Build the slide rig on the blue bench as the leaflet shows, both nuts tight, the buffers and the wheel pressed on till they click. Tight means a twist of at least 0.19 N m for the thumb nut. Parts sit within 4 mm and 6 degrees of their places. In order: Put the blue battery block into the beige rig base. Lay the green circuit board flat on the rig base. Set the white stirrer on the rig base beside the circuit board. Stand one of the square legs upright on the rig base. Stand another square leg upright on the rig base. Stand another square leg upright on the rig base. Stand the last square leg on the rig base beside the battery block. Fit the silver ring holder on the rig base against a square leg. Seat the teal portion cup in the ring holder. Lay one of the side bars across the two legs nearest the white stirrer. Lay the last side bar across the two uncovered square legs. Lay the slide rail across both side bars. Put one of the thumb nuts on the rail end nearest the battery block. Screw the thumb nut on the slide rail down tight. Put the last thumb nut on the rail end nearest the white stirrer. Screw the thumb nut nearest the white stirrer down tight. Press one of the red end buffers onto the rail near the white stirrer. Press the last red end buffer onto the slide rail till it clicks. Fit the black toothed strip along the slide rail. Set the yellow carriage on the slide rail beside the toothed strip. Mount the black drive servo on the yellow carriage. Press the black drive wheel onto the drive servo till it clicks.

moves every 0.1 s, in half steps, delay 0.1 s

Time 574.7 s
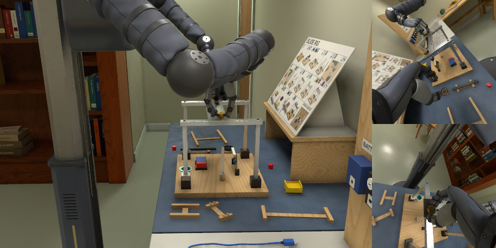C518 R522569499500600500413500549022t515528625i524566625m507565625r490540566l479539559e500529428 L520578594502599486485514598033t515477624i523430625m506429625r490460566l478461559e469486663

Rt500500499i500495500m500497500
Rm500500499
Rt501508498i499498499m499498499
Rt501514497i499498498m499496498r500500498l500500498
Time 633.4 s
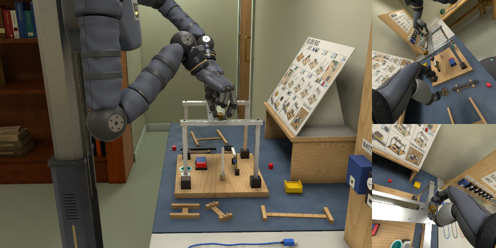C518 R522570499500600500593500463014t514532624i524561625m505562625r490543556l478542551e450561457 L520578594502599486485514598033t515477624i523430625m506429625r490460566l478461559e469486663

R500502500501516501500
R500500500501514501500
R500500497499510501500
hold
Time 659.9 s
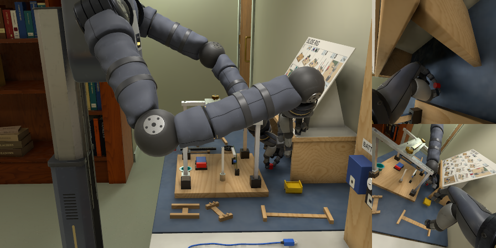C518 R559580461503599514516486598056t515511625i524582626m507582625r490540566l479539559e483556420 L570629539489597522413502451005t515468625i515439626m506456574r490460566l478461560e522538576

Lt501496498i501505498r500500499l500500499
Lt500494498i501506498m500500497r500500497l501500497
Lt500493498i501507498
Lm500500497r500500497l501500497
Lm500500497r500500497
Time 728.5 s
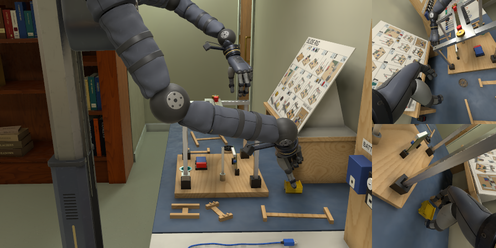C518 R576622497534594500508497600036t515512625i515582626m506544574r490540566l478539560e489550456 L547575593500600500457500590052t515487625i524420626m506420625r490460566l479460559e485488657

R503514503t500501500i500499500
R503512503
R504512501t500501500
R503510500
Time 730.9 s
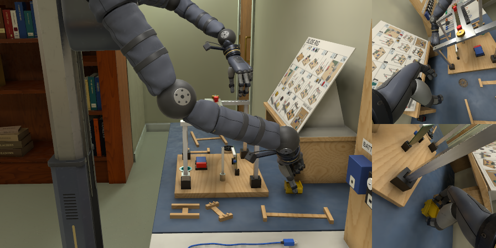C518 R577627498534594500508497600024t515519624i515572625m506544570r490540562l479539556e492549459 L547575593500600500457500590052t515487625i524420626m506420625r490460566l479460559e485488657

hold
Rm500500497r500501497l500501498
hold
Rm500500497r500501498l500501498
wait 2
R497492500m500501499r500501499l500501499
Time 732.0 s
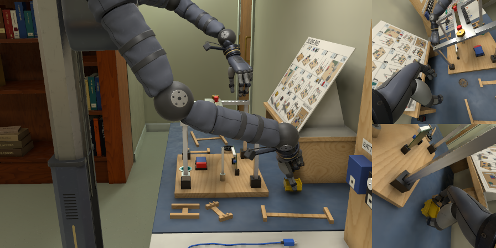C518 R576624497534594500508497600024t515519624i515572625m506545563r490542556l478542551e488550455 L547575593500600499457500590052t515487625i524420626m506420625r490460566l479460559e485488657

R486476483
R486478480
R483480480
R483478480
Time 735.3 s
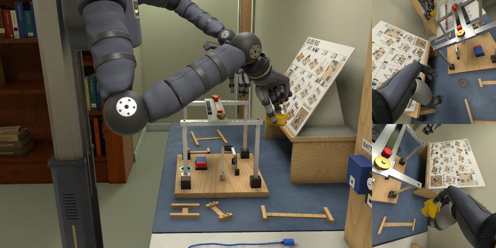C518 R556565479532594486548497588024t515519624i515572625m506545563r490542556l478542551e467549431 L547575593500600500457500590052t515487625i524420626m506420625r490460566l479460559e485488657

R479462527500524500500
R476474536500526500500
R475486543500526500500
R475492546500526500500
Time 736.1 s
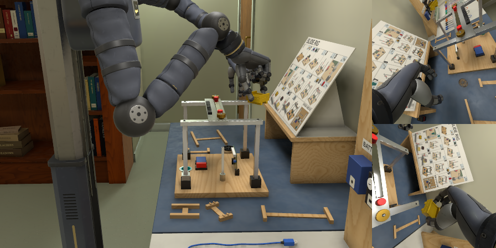C518 R545555496523594475579497561024t515519624i515572625m506545563r490542556l478542551e468557451 L547575593500600500457500590052t515487625i524420626m506420625r490460566l479460559e485488657

R474492544500526500500e506508551
R474494541500526500500e516502538
R475496540500526500500e515502539
R475498540499526501500
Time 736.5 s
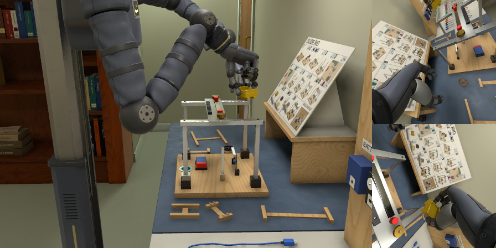C518 R539554505518594471590497544024t515519624i515572625m506545563r490542556l478542551e470558461 L547575593500600500457500590052t515487625i524420626m506420625r490460566l479460559e485488657

R474500544499526501500 L500498500
R471506547500526500500
R470514546500526500500
R468514544500526500500e491500544
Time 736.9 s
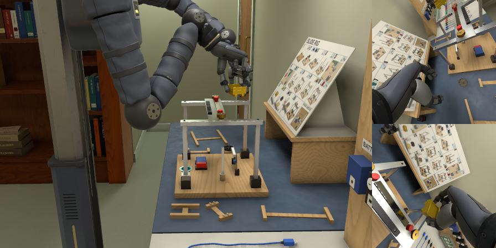C518 R533554514511594468597497525024t515519624i515572625m506545563r490542556l478542551e469559473 L547575593500600500457500590052t515487625i524420626m506420625r490460566l479460559e485488657

R467514546500526500500e510496532
R468516544500526500500e508496535
R472518540499524501500e482500547
R478524531499516501500e481500531
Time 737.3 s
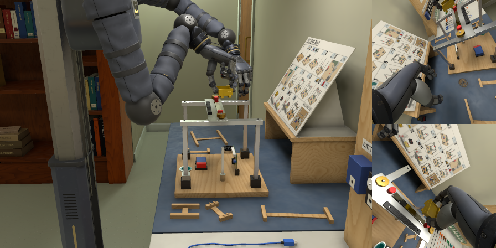C518 R526558524505594466600497505024t515519624i515572625m506545563r490542556l478542551e468559482 L547575593500600500457500590052t515487625i524420626m506420625r490460566l479460559e485488657

R486530520500508500500e494500500
R492528509e504502487
R496520504e504502487
R499510501e504500493
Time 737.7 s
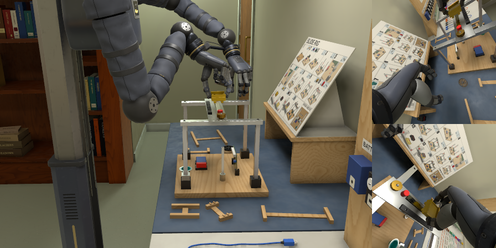C518 R523564528503594465600497500024t515519624i515572625m506545563r490542556l478542551e468559481 L547575593500600499457500590052t515487625i524420626m506420625r490460566l479460559e485488657

R500504500
hold
hold
hold
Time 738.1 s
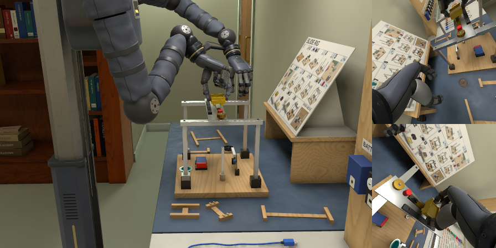C518 R523565528503594466600497500024t515519624i515572625m506545563r490542556l478542551e468559481 L547575593500600500457500590052t515487625i524420626m506420625r490460566l479460559e485488657

R501502499
R501504499e510498493
R501506499e513498490 L500500500
R503506500e508498491
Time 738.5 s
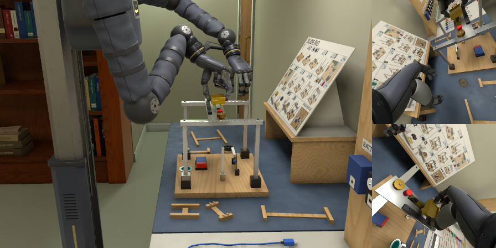C518 R523565528503594466600497500024t515519624i515572625m506545563r490542556l478542551e469558480 L547575593500600500457500590052t515487625i524420626m506420625r490460566l479460559e485488657

Re506500494
R500504500
R499504499501502499500
hold
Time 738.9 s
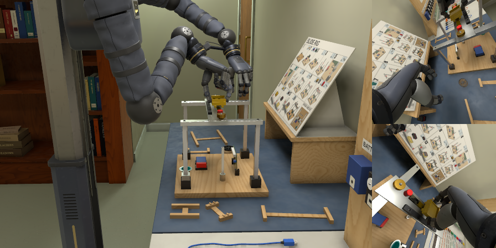C518 R523566528503594466600497500024t514519624i515572625m506545563r490542556l478542551e470558479 L547575593500600500457500590052t515487625i524420626m506420625r490460566l479460559e485488657

R499502499500500500500
Rt502509499r500501500
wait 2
R500502500
hold
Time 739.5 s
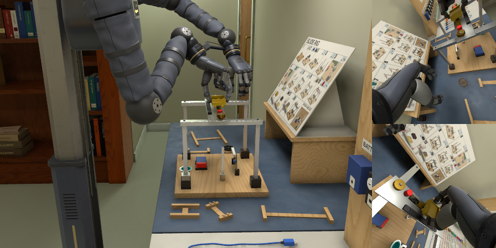C518 R523566528503594466600496499024t515519624i515572625m506545563r490543556l478542551e470558479 L547575593500600500457500590052t515487625i524420626m506420625r490460566l479460559e485488657

R500504500
R500506500
R499508499
hold
R499506499
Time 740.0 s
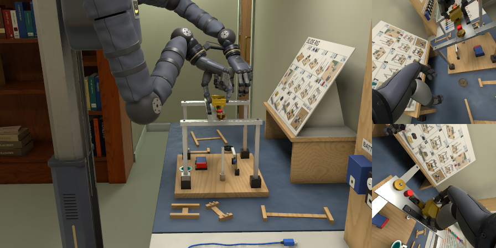C518 R523567528503594466600496499024t514519624i515572625m506545563r490543556l478542551e469559479 L547575593500600500457500590052t515487625i524420626m506420625r490460566l479460559e485488657

R500506500
R500508500
R497506500
R497506500
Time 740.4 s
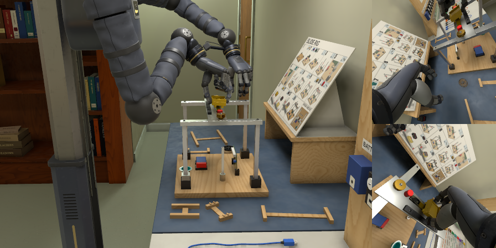C518 R523567528503594466600496499025t514519624i515573625m506545563r490543556l478542551e469559479 L547575593500600500457500590052t515487625i524420626m506420625r490460566l479460559e485488657

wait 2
R499504499
R499502499
R499500499
R499500499
R499498499
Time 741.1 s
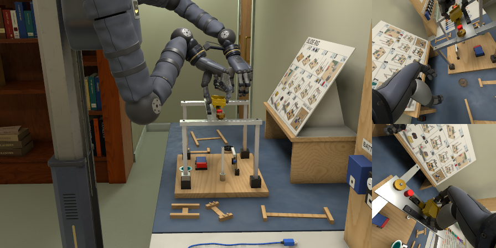C518 R523567528503594466600497499025t515519624i515573625m506545563r490543556l478542551e469559479 L547575593500600500457500590052t515487625i524420626m506420625r490460566l479460559e485488657

hold
R499498499
hold
hold
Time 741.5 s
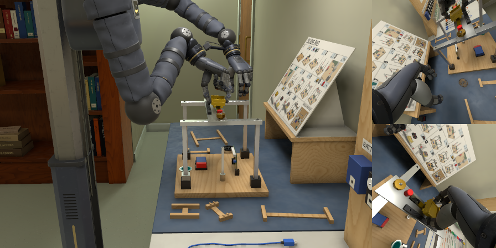C518 R523567528503594466600497499025t515519624i515572625m506545563r490543556l478542551e469559479 L547575593500600500457500590052t515487625i524420626m506420625r490460566l479460559e485488657

R499498501
hold
hold
hold
R500500497500500497500
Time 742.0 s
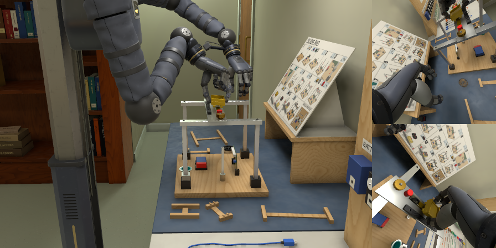C518 R523567528503594466600497499025t515519624i515572625m506545563r490543556l478542551e469559479 L547575593500600500457500590052t515487625i524420626m506420625r490460566l479460559e485488657

R499500499497500494500
R497502500497500494500
R497502500497498494500
R496504499497498494500e487504496
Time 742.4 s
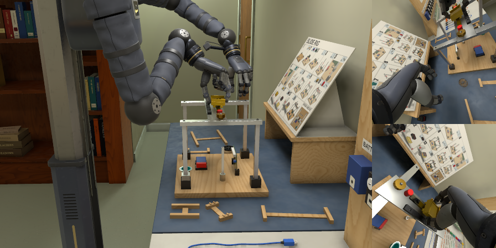C518 R523567528507593464600492500025t516519624i515572625m506545563r490543556l478542551e469559478 L547575593500600500457500590052t515487625i524420626m506420625r490460566l479460559e485488657

R497502497498500493500e480504500
Re482504502
R499500499500500497500
hold
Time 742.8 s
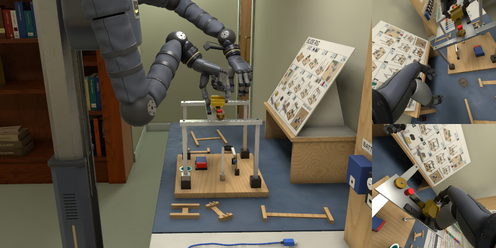C518 R522567528510593464599489500025t516519624i515572625m506545563r490543556l478542551e466559478 L547575593500600500457500590052t515487625i524420626m506420625r490460566l479460559e485488657

R500500500499500499500
hold
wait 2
R499500499
R499502499
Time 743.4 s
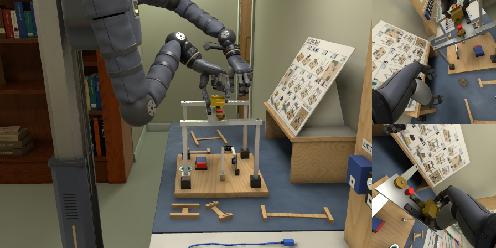C518 R522567528511592463599488500025t516519624i515572625m506545563r490543556l478542551e466559478 L547575593500600500457500590052t515487625i524420626m506420625r490460566l479460559e485488657

hold
hold
R501502501
hold
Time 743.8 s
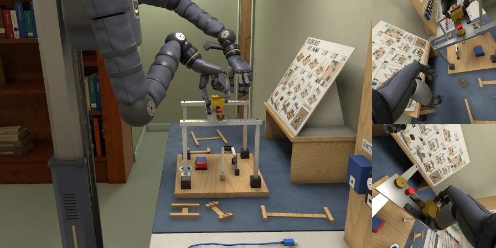C518 R522567528511592463599488500025t515519624i515572625m506545563r490543556l478542551e466559478 L547575593500600500457500590052t515487625i524420626m506420625r490460566l479460559e485488657

R499504501
hold
hold
R501504499
hold
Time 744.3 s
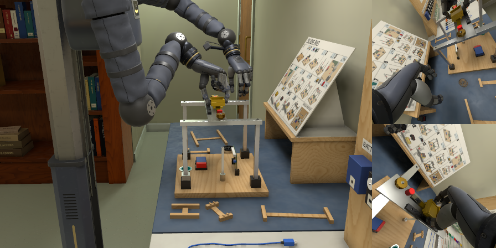C518 R522568528511592463599488500025t514519624i515573625m506545563r490543556l478542551e465559478 L547575593500600500457500590052t515487625i524420626m506420625r490460566l479460559e485488657

hold
hold
R500502500
R500500500
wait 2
R501500499t501505499i501495499
R501498499t499500500i500499500
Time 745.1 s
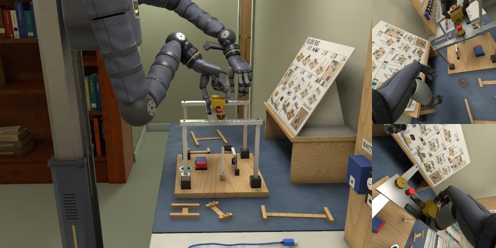C518 R523567528511592463599488500025t515519624i515573625m506545563r490543556l478542551e466559478 L547575593500600500457500590052t515487625i524420626m506420625r490460566l479460559e485488657

R501498499t500499500i500502500
Rt500498500i500503500
Rt500497500i500504500
Rt500496500
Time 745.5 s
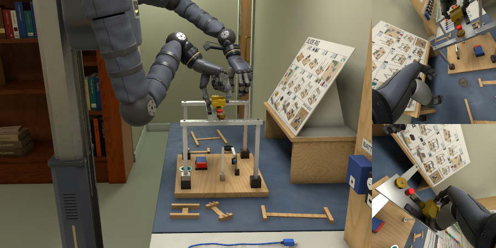C518 R523567528511592463599488500028t514517624i515575625m506545563r490543556l478542551e466559478 L547575593500600500457500590052t515487625i524420626m506420625r490460566l479460559e485488657

Ri500504500m500499503r500499502l500499502
Ri500504500m500499507r500497504l500499503
Rm500499507r500498506l501497504
Ri500501500m500500506r500499504l501499505
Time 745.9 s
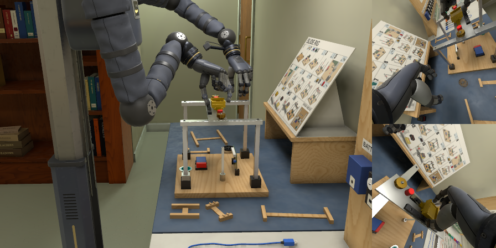C518 R523567528511592463599488500033t514513624i515580625m506544568r490541559l478540553e466559478 L547575593500600500457500590052t515487625i524420626m506420625r490460566l479460559e485488657

Rt501497500i500502500m500500504
Rm500500503r500500502l500500503
Rr500500502
Rr500500502l500500502
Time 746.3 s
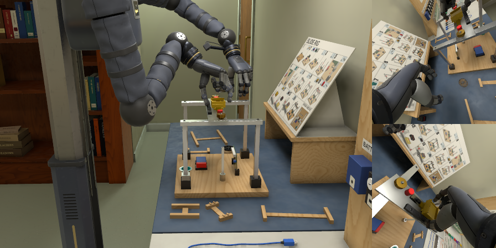C518 R523567528511592463599488500037t515511624i515582625m506543574r490540564l478539559e466559478 L547575593500600500457500590052t515487625i524420626m506420625r490460566l479460559e485488657

Rr500500502
Rr500500502
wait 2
R500492500
R500484500e517496500
R500476500e523494503
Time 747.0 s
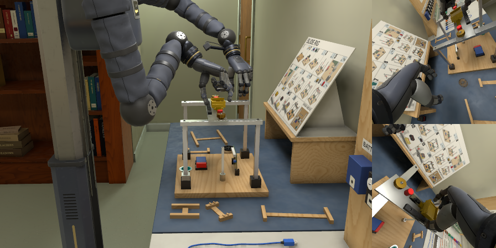C518 R523565528511592463599488500037t515510624i515582625m506543574r490540566l478539560e467559478 L547575593500600500457500590052t515487625i524420626m506420625r490460566l479460559e485488657

R500472500e513496510
R500472500e500498517
R500478500e493500518
R500484500e492502514
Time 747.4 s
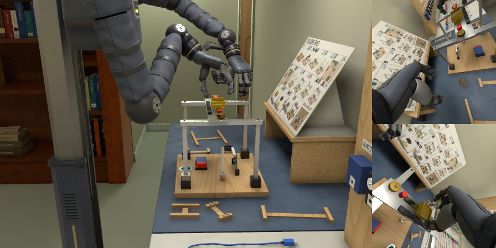C518 R523560528511592463599488500037t515510624i515582625m506543574r490540566l478539560e468559481 L547575593500600500457500590052t515487625i524420626m506420625r490460566l479460559e485488657

R499488501e492500511
Re494500506
hold
hold
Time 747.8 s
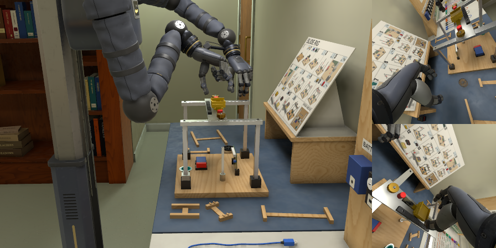C518 R523559528511592463599488500037t515510624i515582625m506543574r490540566l478539560e467559483 L547575593500600500457500590052t515487625i524420626m506420625r490460566l479460559e485488657

hold
Lt500501500i499498500m500501500
Lt500506501i498492501m500511495
Lt500515501i495483501m499526481
Lt500521499i494479498m500532462
Lt500518497i494485496m501521459
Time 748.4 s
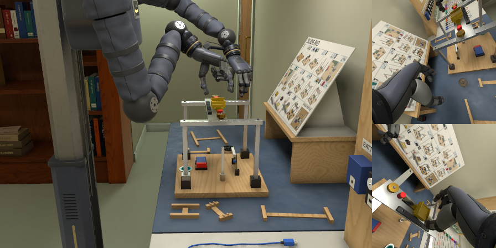C518 R523559528511592463599488500037t515510624i515582625m506543574r490540566l478539560e467559483 L547575593500600500457500590060t515498626i520405627m505441611r490460566l479460559e485488657

Lm501509472
hold
Lm500501496
hold
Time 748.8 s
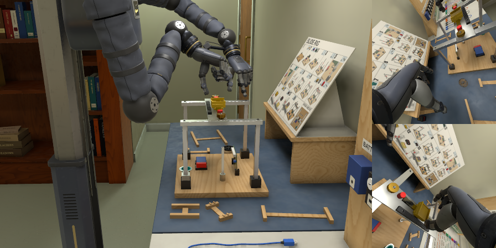C518 R523559528511592463599488500037t515510624i515582625m506543574r490540566l478539560e467559483 L547575593500600500457500590069t515512623i516399625m506456576r490460566l479460559e485488657

Lt500496502i499500500
R504498493501496501500 L503496506500496500500t500498501i499498499
R507494484503490503500e511500474 L506492514499492501500t500497501i499500500
R511490472506484503500e515502459 L510486527497486506500t500494501i500502500
